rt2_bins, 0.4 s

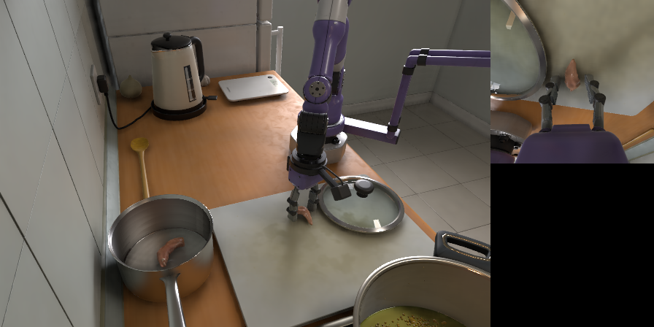R 267 56 26, 0 0 -100, 89 -46 0, 42. Camera 800 206 543, -71 -38 -59, -47 88 -1

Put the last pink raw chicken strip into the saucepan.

0 128 128 128 128 128 128 228
